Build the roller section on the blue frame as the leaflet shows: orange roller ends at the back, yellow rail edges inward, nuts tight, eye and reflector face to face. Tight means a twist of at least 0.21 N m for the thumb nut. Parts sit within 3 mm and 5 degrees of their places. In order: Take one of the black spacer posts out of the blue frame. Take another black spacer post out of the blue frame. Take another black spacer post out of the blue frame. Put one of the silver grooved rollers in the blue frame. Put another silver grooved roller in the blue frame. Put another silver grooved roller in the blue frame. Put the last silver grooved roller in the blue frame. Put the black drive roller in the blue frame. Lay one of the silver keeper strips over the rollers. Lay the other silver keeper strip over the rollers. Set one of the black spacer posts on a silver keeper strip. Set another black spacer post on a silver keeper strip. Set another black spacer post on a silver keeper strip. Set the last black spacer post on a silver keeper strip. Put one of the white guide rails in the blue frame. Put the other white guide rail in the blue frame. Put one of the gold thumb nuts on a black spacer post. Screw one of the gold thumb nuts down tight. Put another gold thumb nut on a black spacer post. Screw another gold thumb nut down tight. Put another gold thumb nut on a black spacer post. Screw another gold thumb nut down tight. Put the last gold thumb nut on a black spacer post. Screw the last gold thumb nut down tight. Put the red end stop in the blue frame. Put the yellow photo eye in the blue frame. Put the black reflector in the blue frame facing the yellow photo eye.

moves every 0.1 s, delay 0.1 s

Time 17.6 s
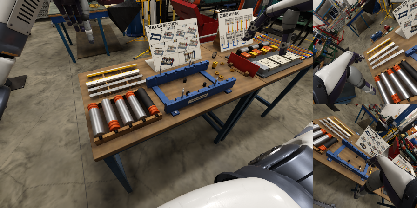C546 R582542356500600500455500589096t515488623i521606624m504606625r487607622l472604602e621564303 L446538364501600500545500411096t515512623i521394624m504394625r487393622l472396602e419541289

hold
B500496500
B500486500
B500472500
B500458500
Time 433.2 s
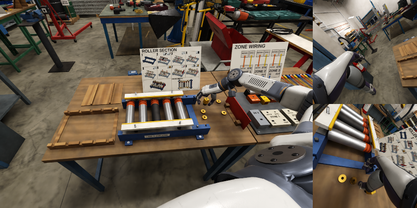C546 R571645389500600500405500533041t515518625i524575626m506575626r490540566l479539559e614570311 L367543273482591538541542419096t515512623i521394624m504394625r487393622l472396602e375552165

R502518498500496500500
R501512499
R501506499500499499500
hold
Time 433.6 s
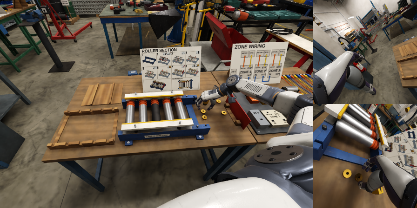C547 R573653388500600500404500527041t515519625i524575626m506575626r490540566l479539559e612575312 L367543273482591538541542419096t515512623i521394624m504394625r487393622l472396602e375552165

hold
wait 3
R500499501
hold
R500500501
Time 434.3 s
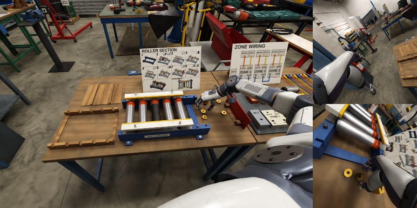C546 R573653388500600500404500526041t515519625i524575626m506575626r490540566l479539559e612575312 L367543273482591538541542419096t515512623i521394624m504394625r487393622l472396602e375552165

hold
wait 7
R500502499
R500504499
R500507499
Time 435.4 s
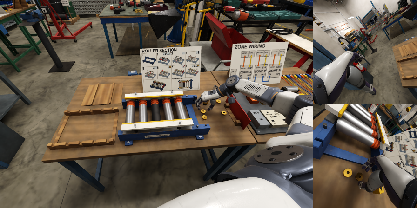C546 R573653388500600500404501526041t515519625i524575626m506575626r490540566l479539559e612575312 L367543273482591538541542419096t515512623i521394624m504394625r487393622l472396602e375552165

R501509499500499501500t500501500i500499500m500499500
R501510499
R501509499
R500508499
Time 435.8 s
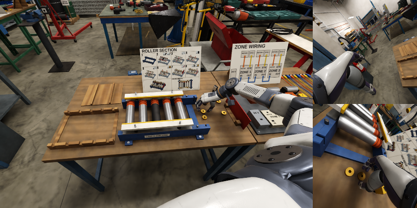C546 R573657388500600500403500526040t515519625i524574626m506574626r490540566l479539559e611577312 L367543273482591538541542419096t515512623i521394624m504394625r487393622l472396602e375552165

R500507499
R500505499
R500503500
R500502500
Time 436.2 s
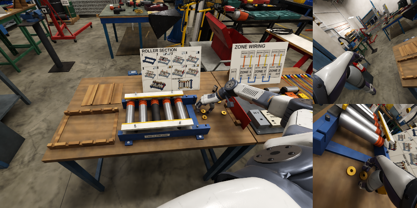C546 R573660387500600500403500526040t515519625i524574626m506574626r490540566l479539559e610579312 L367543273482591538541542419096t515512623i521394624m504394625r487393622l472396602e375552165

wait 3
Rt500503499i500498499m500498499
Rt500510498i499494499m500495498r500500498l500500499
R501499500t501518496i499491498m500491497r500500497l500500497
Rt502521495i499490498m500490497l501500497
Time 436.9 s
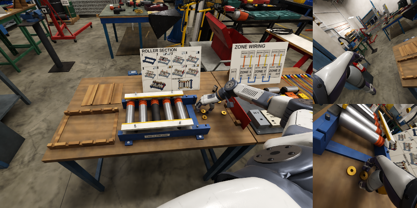C546 R573660387500600500403500526034t515523624i524572625m506572625r490540566l479539559e610579312 L367543273482591538541542419096t515512623i521394624m504394625r487393622l472396602e375552165

Rt500494502i501503501m500502502r500500502l500500501
Rt499491502m500503502r500500502l500500502
Rt499490502i501504501m501504502r500500502
Rt499495500i500502500m500502500r500500501l500500501
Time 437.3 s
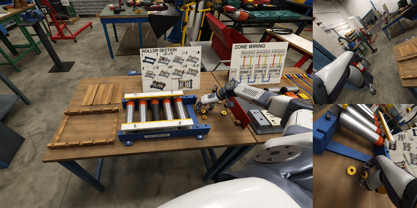C546 R573660387500600500403500526027t516528624i524570625m506570625r490540565l479539558e610579312 L367543273482591538541542419096t515512623i521394624m504394625r487393622l472396602e375552165

Rt500506500i500495500m500494500
hold
Rt500506500
Rt500505500i500495500m500501500
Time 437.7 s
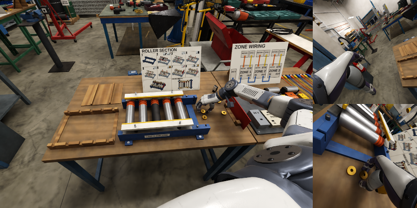C546 R573660387500600500403500526028t515525625i524568625m506568626r490540566l479539559e610579312 L367543273482591538541542419096t515512623i521394624m504394625r487393622l472396602e375552165

Rt500500499i500495500
Rt500501500i500499500m500498499
Rt501506499i499498499m500495499r500500499
Rt501511498i499497499m500493498r500500497l500500497
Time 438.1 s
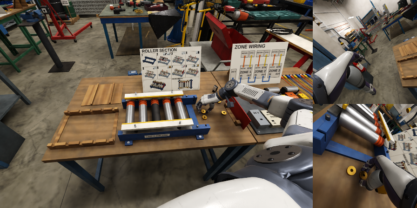C546 R573660387500600500403500526026t515526625i524566626m506568626r490540566l479539559e610579312 L367543273482591538541542419096t515512623i521394624m504394625r487393622l472396602e375552165

Rt501509498m500496499
Rt501509498i499496499m500496499r500500497l501500497
Rr500500497l501501498
Rm500495498r500500497l501501498
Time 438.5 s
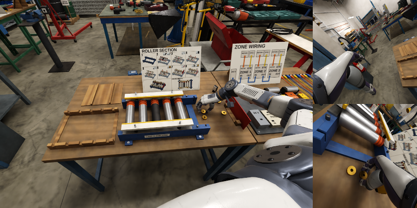C546 R573660387500600500403500526024t515527625i524566626m506566626r490540563l479539556e610579312 L367543273482591538541542419096t515512623i521394624m504394625r487393622l472396602e375552165

Rr500500497l500500498
Rr500500497l500500498
hold
hold
Rt500508498m500496499r500501498l500501499
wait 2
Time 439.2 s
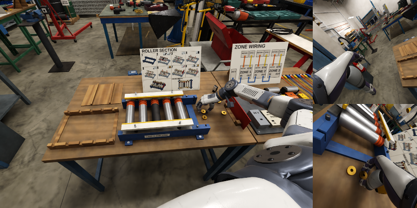C546 R573660387500600500403500526024t515527625i524566626m506566625r490541558l479541553e610579312 L367543273482591538541542419096t515512623i521394624m504394625r487393622l472396602e375552165

R500497500r499501499l500501499
R499492500
R499484500500499500500
R498477500500498500500
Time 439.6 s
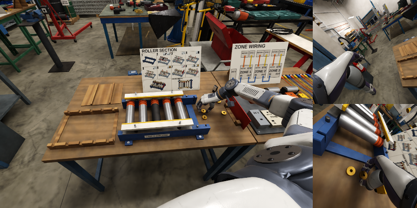C547 R573658387500600500403500525024t515527625i524566626m506566626r490542557l479542552e611578312 L367543273482591538541542419096t515512623i521394624m504394625r487393622l472396602e375552165

R498469500500496500500
R497462501500496500500t500509498m500495498r500501499
R495456501500495500500t500510498
R491452501500494500500t501511497i500495499m500494498
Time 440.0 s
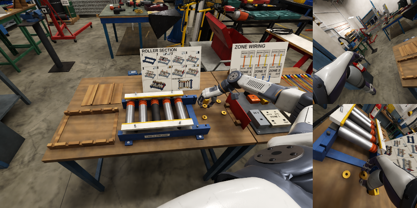C546 R573647387500600500402500521024t515527625i524566626m506566626r490542557l478542552e613573311 L367543273482591538541542419096t515512623i521394624m504394625r487393622l472396602e375552165

R485451505500493500500t501512497
R478454510500493500500
R468464513500493500500i499495498e483505519
R457477515499492500500 Le500501501
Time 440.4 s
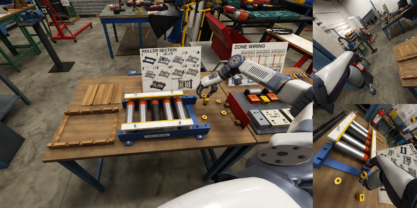C546 R566626390500600501401500512023t515528624i524566626m506566626r490542556l478542551e613569313 L367543273482591538541542419096t515512623i521394624m504394625r487393622l472396602e375552165

R450488516499492500500e468514529
R446494518500492500500
R446497519501493500500
R448501516500493500500t501508498i499497499m500495498
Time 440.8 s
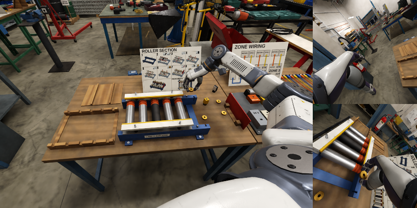C547 R546622397500600500400500501023t515528624i524566625m506566626r490542556l478542551e601574323 L367543273482591538541542419096t515512623i521394624m504394625r487393622l472396602e375552165

R454500514500494500500
R461499512500495500500
R470502509501497500500t500508498
R477505506501498500500
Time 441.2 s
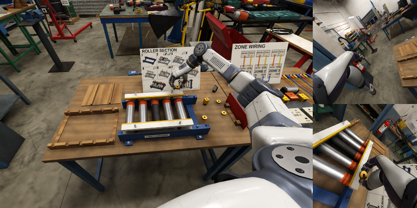C547 R530622402500600499400500493024t515527624i524566625m506566625r490542556l478542551e586577333 L367543273482591538541542419096t515512623i521394624m504394625r487393622l472396602e375552165

R486506503
R493505502
hold
hold
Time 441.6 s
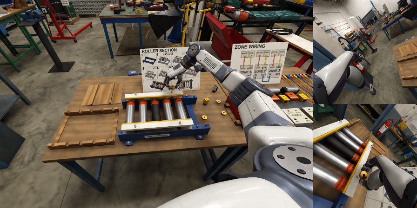C546 R523624404500600500400500492024t515527624i524566625m506566625r490542556l478542551e580578335 L367543273482591538541542419096t515512623i521394624m504394625r487393622l472396602e375552165

R500500500
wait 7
R500500499
R501501499
R501501498
R501502498
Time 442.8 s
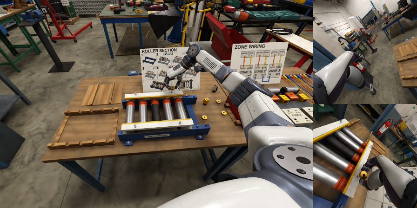C546 R523624403500600500400500492024t515527624i524566625m506566625r490542556l478542551e580579335 L367543273482591538541542419096t515512623i521394624m504394625r487393622l472396602e375552165

R501502498
R501503499
R500503499
R499503500
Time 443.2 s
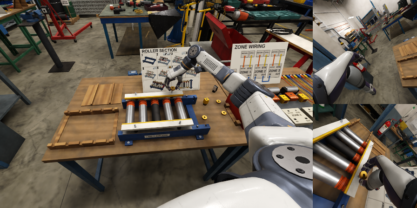C546 R524625403500600500400500492024t515527624i524566625m506566625r490542556l478542551e581579335 L367543273482591538541542419096t515512623i521394624m504394625r487393622l472396602e375552165

R499503500
hold
R500502499
R500502500
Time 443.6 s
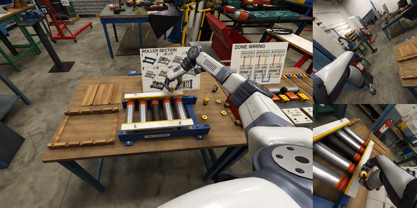C547 R524626403500600500400500492024t515527624i524566625m506566625r490542556l478542551e580580335 L367543273482591538541542419096t515512623i521394624m504394625r487393622l472396602e375552165

hold
hold
hold
hold
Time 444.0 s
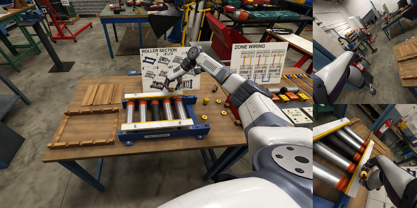C547 R524627403500600500400500492024t515527624i524566625m506566625r490542556l478542551e580580335 L367543273482591538541542419096t515512623i521394624m504394625r487393622l472396602e375552165

hold
hold
hold
hold
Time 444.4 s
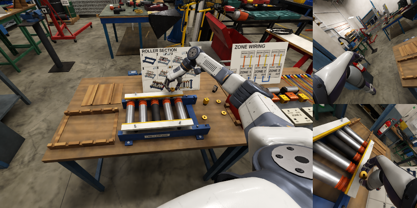C547 R524627403500600500400500492024t515527624i524566625m506566625r490542556l478542551e580580335 L367543273482591538541542419096t515512623i521394624m504394625r487393622l472396602e375552165

hold
R500500499
R500501499
hold
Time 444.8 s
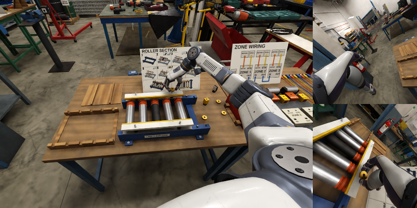C547 R524627403500600500400500492024t515527624i524566625m506566625r490542556l478542551e580580335 L367543273482591538541542419096t515512623i521394624m504394625r487393622l472396602e375552165

R500502500
R500503500
R500503500
hold
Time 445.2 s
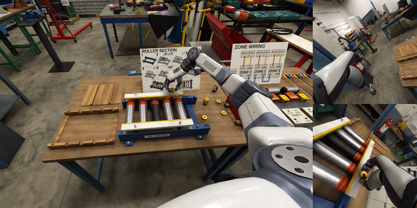C547 R524628403500600500400500492024t515527624i524566625m506566625r490542556l478542551e580580335 L367543273482591538541542419096t515512623i521394624m504394625r487393622l472396602e375552165

Ri500498500
hold
hold
hold
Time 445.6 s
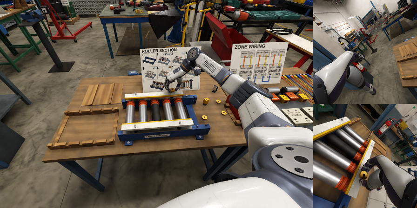C547 R524628403500600500400500492024t515527624i524566625m506566625r490542556l478542551e580580335 L367543273482591538541542419096t515512623i521394624m504394625r487393622l472396602e375552165

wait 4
R500501500
R500503500
hold
R500502500
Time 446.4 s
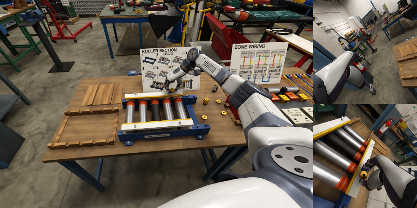C546 R524629403500600500400500492024t515527624i524566625m506566625r490542556l478542551e580581335 L367543273482591538541542419096t515512623i521394624m504394625r487393622l472396602e375552165

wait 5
R500499499
hold
Rt502509498i500497499m499494498
Rt502510498i499496499
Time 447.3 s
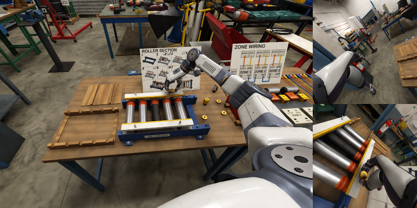C547 R524629403500600500400500492024t515527624i524566625m506566625r490542556l478542551e580581334 L367543273482591538541542419096t515512623i521394624m504394625r487393622l472396602e375552164

Rt502511497m499493497
R500499499t502512497i499496499
Rm500493498
hold
hold
hold
hold
R500500499
hold
R499501499
hold
hold
R500501499
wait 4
R500501499499507500500
R500501499499515500500t502516496i499494499m500491497e516499493
R500501499500524500500t502517495m500491496
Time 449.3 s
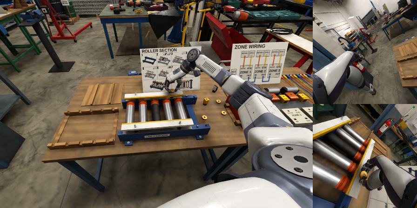C547 R524630403500600500400500494023t515527624i524565625m505566625r490542556l478542551e581581334 L367543273482591538541542419096t515512623i521394624m504394625r487393622l472396602e375552164

R500501499500531500500i499493498
R500501499500539500500
R500501500500544500500
R500501499500545500500
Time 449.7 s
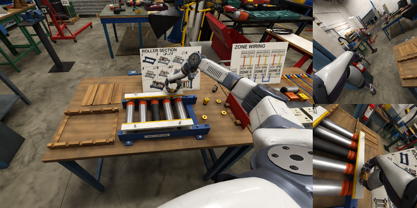C546 R523629403500600500404500527022t514528624i524565625m505566625r490542556l478542551e591580329 L367543273482591538541542419096t515512623i521394624m504394625r487393622l472396602e375552165

R500501499500545500500
R500501499500546500500
R499501500501547500500
R500502500501548500500
